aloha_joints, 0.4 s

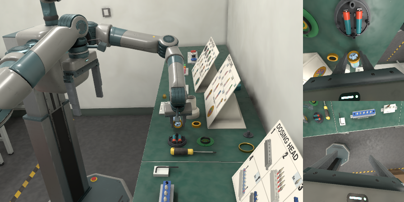R joints 86 61 -54 132 -69 115 -105, 414 -319 376, 0 0 -100, 0 -100 0, 128. L joints 80 14 -110 82 84 -96 2, 573 154 33, -19 46 -87, -93 -37 0, 46. Torso joints 767. Base. Camera 963 -1026 780, -37 82 -44, 93 37 -9
[1.395, 0.249, -1.920, 1.426, 1.465, -1.680, 0.041, 0.36, 1.494, 1.060, -0.937, 2.303, -1.200, 2.008, -1.828, 1.00, 0.767, 0.000, 0.000, 0.000]

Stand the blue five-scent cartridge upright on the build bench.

[1.455, 0.263, -1.911, 1.480, 1.516, -1.714, 0.059, 0.29, 1.497, 1.059, -0.936, 2.301, -1.196, 2.011, -1.827, 1.00, 0.765, 0.000, 0.000, 0.000]
